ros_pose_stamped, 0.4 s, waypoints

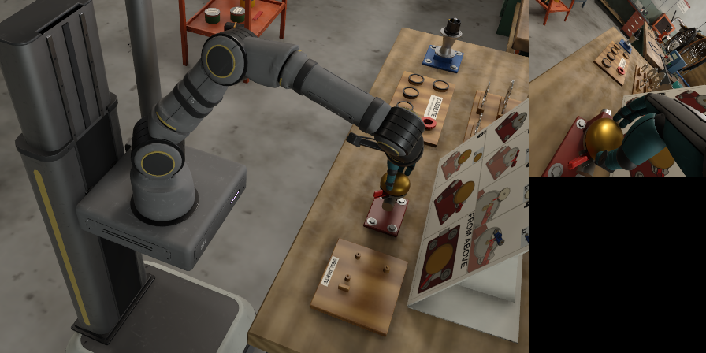R 518 126 107, 0 -1 -100, 22 97 -1, 48, tips 12 10 105, 18 71 106, 3 70 105. Base. Camera 561 -701 855, -26 67 -70, 92 40 4
pose: {position: {x: 0.5177, y: 0.1265, z: 0.1074}, orientation: {x: -0.112, y: -0.994, z: 0.006, w: 0.001}}
gripper: {position: 0.0478}
thumb: {thumb_x: 0.0121, thumb_y: 0.0101, thumb_z: 0.1045}
index: {index_x: 0.0177, index_y: 0.0709, index_z: 0.1058}
middle: {middle_x: 0.0030, middle_y: 0.0700, middle_z: 0.1053}
base: {forward: 0.0000, left: 0.0000, turn_left: 0.000}

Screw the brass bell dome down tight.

pose: {position: {x: 0.5166, y: 0.1267, z: 0.1072}, orientation: {x: -0.574, y: -0.819, z: 0.005, w: 0.000}}
gripper: {position: 0.0317}
thumb: {thumb_x: 0.0140, thumb_y: 0.0169, thumb_z: 0.1036}
index: {index_x: 0.0177, index_y: 0.0686, index_z: 0.1048}
middle: {middle_x: 0.0030, middle_y: 0.0677, middle_z: 0.1049}
base: {forward: 0.0001, left: -0.0001, turn_left: 0.000}
